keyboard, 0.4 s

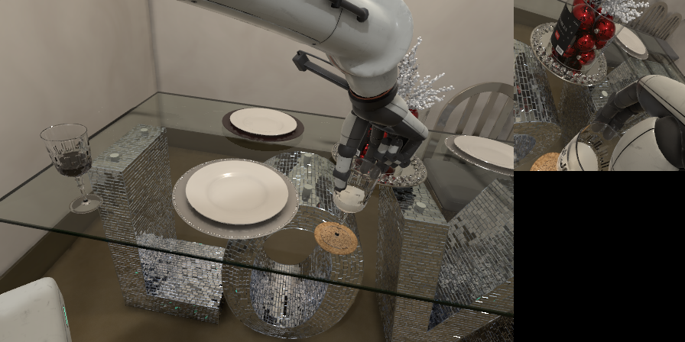R 230 299 471, 0 100 0, 80 0 59, 72, tips 21 16 177, 34 110 178, 9 110 178, -14 61 80, -31 60 72. Camera 1251, 5 55 83, 100 -9 0

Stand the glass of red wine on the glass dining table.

> z36 thumb 0 -15 0 index 0 20 0 middle 0 19 0 ring 0 -4 10 little 0 -3 8
